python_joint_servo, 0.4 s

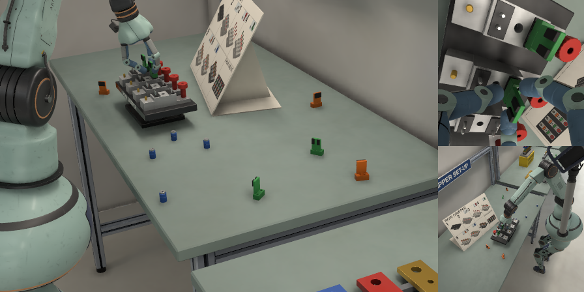R joints -52 24 103 -28 42 80, 358 382 122, 28 0 -96, 95 -14 28, 24, tips 0 -17 144, 20 7 145, -20 9 146. Torso joints 285. Base. Camera -128 -1337 724, 33 84 -43, 92 -39 -6
arm.servo_j([-0.915, 0.411, 1.804, -0.493, 0.735, 1.395])
arm.gripper.move(0.024)
arm.move_thumb(0.000, -0.017, 0.144)
arm.move_index(0.020, 0.007, 0.145)
arm.move_middle(-0.020, 0.009, 0.146)
torso.move(0.285)
base.move(0.000, 0.000, 0.000)

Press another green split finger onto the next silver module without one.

arm.servo_j([-0.915, 0.414, 1.805, -0.495, 0.731, 1.397])
arm.gripper.move(0.030)
arm.move_thumb(0.000, -0.023, 0.146)
arm.move_index(0.021, 0.011, 0.146)
arm.move_middle(-0.020, 0.011, 0.146)
